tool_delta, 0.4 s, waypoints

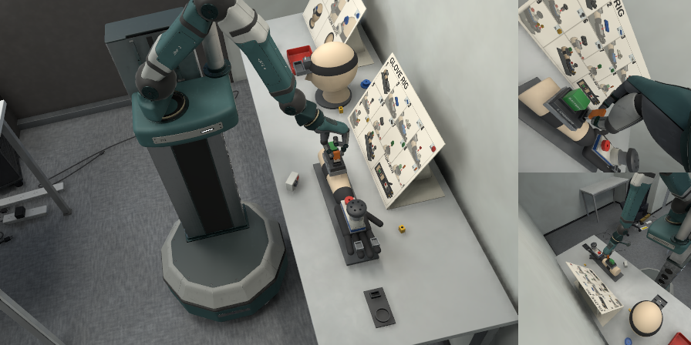R 82 1189 1008, 5 95 -30, 98 1 19, 7, tips 18 30 124, 16 60 126, 6 45 62. Base. Camera 1383, -10 78 62, 99 13 0

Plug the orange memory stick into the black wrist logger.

R500499503502500498493t500513496i502486495m500500500 B500500500
